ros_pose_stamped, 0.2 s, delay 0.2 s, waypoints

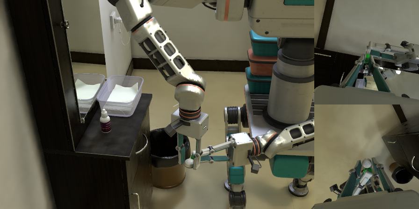R 425 -377 40, 0 0 -100, -44 -90 0, 39. L 386 -349 23, 34 -94 0, 0 0 100, 14. Camera 1382 -346 864, -84 -11 -54, -11 99 -3
right_pose: {position: {x: 0.4246, y: -0.3765, z: 0.0395}, orientation: {x: -0.975, y: 0.224, z: 0.001, w: 0.001}}
right_gripper: {position: 0.0395}
left_pose: {position: {x: 0.3863, y: -0.3495, z: 0.0233}, orientation: {x: 0.695, y: 0.123, z: 0.124, w: 0.697}}
left_gripper: {position: 0.0145}

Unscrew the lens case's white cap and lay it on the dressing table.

right_pose: {position: {x: 0.4232, y: -0.3781, z: 0.0395}, orientation: {x: -0.829, y: 0.559, z: 0.001, w: 0.001}}
left_pose: {position: {x: 0.3861, y: -0.3490, z: 0.0237}, orientation: {x: 0.696, y: 0.125, z: 0.124, w: 0.696}}
left_gripper: {position: 0.0000}
